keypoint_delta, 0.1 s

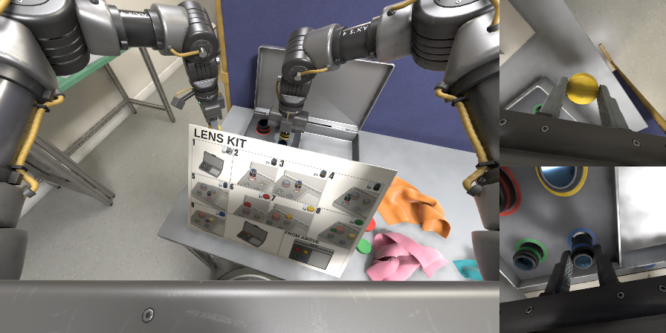R 110 471 433, -4 99 -13, 95 0 -30, 31. L -120 435 470, 0 100 0, -39 0 92, 43. Base. Head 0 54. Camera 547, 0 81 58, 100 0 0

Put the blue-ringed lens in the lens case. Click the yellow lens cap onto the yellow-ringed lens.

R500504500529499491472499509 L500500500504500491496500509 B500500500
